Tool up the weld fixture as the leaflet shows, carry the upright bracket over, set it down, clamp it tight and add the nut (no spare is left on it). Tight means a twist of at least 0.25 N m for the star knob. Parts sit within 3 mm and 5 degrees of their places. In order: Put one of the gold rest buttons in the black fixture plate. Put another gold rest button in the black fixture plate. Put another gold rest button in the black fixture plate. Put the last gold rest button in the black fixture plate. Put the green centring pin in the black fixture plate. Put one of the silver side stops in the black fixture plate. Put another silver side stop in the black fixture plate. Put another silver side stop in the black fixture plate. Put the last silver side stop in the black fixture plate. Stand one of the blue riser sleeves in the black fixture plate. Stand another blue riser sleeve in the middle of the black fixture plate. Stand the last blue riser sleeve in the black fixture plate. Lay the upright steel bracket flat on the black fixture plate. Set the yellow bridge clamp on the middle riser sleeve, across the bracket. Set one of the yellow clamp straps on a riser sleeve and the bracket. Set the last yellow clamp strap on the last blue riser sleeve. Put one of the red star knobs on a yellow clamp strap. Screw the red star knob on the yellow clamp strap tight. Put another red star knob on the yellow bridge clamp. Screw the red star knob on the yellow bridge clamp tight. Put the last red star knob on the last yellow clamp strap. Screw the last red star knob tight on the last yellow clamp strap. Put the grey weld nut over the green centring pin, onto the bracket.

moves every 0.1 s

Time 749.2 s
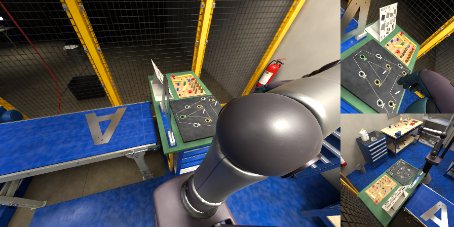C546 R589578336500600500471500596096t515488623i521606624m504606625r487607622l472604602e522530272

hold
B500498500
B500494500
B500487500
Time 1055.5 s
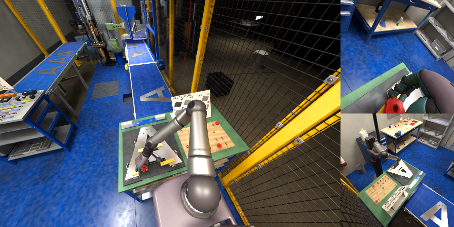C546 R447714321501600500418501442033t514522624i524569625m506571625r490543556l478542551e528603356

R500499498500570501500e430434479
R500498499500571501500
R500498501501572501500
R501498502502572500500t508537487i498485495
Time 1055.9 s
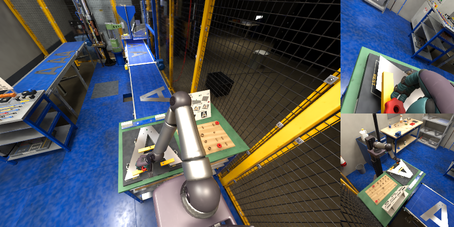C546 R447714321499600497402500519033t512522624i524568625m505570625r490543556l478542551e506585350

R502499502503572499500t509536487m500484494e436507484
R502499502503572498500m500485494
R503499501502572498500t507535488i497486496
R503499500502572498500e459527491
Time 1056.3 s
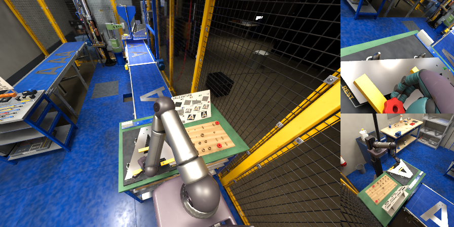C546 R447714322499600499446500584033t516521625i524569625m505570625r490543556l478542551e488589346

R503499499501572499500
R502499499501572499500
R502499499501572499500t503536487i498484495e484532500
R502498499500572499500
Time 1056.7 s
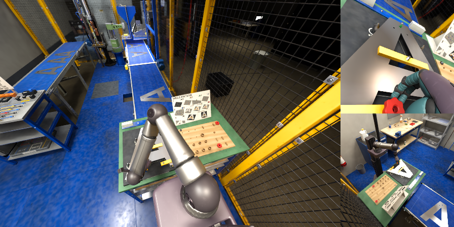C546 R448714322499600500524500597033t516521625i523569625m505570625r490543556l478542551e480599345

R502498499500573499500
R502498498500573499500
R502498498500573499500e509529509
R501498498500573499500
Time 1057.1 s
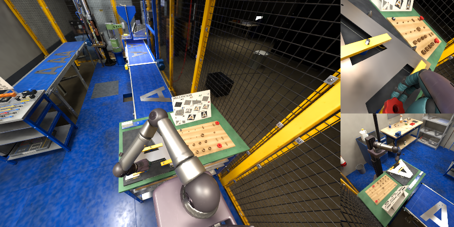C546 R448714322499600501588500548033t515521624i523569625m505570625r490543556l478542551e480608346

R501498499499573500500
R501498499499573500500
R501498499499572500500
R501498499499572500500e543517517
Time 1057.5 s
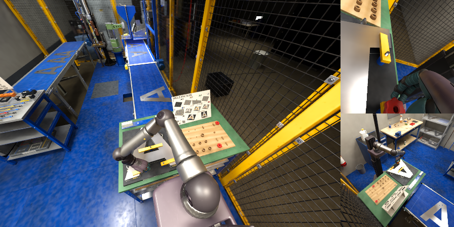C546 R448714322500600501595500470033t512522624i523569625m505570625r490543556l478542551e489614351

R501498499499568500500
R500498498499549500500
hold
Rt514535488m500483494
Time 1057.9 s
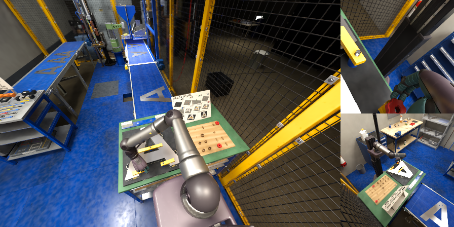C546 R448714322501600500569500427032t506523623i524568625m506572625r490543556l478542551e500618354

R499498497500504501500t516534488
hold
Rt517533489i497486496
Rt518533489m498484495
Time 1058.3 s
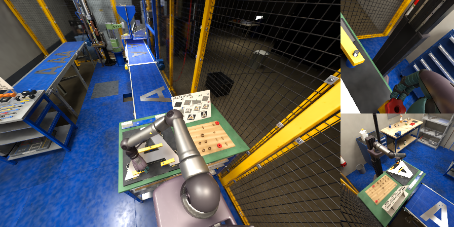C546 R448714322501600501568500426032t507523624i525568625m507572625r490543556l478542551e500618355

R499498498500515501500t518533489
R499498498500536501500t518533489
R500498498500542501500t517532489
R500498498500532501500
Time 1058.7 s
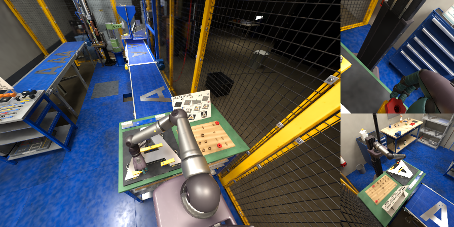C546 R448714322501600501542500409033t509522624i525568625m506572625r490543556l478542551e507619356

Rt518531489m500485494
hold
Rt507530490i496488496m500484494
Rt497524492i497488495m499483493
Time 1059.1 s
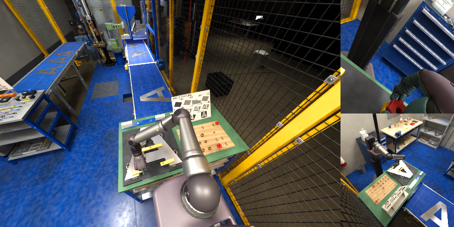C546 R449714321501600501533500406024t527529622i524565625m506571625r490543556l478542551e510619357

Rt496516495i498491497m499487496
Rt499505499i500497499m500496499
Rt501499500i500502500m501501500
R495498498t501497500i500504500m501503500
Rt499495500i500506500m500505500r500500501
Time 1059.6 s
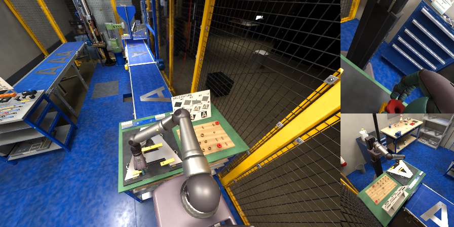C546 R448714321501600500532500405030t529526623i524569625m506573625r490543556l478542551e510619357

R498499499500500501500t492490501i499510500m500508500r500497503l500499501
Rt489489501i499510500m500504500r500498506l501498505
Rt487490501i499505501m500501500r500499504l500498504
R501500500500495501500t493497500i500500501r500500506l501498506
